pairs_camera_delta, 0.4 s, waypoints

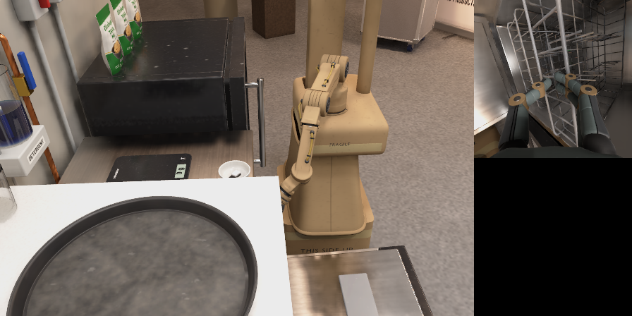R 43 214 1285, -64 75 18, -76 -60 -24, 4, tips 0 -9 122, 10 8 123, -10 9 123. Camera 1413, -6 -82 -57

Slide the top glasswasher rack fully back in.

position x=-43 y=+2 z=+1 rotation rx=+0.1 ry=-0.4 rz=+0.5 grip=+1 thumb thumb_x=+0 thumb_y=-1 thumb_z=+1 index index_x=+0 index_y=+0 index_z=+1 middle middle_x=+0 middle_y=+0 middle_z=+0
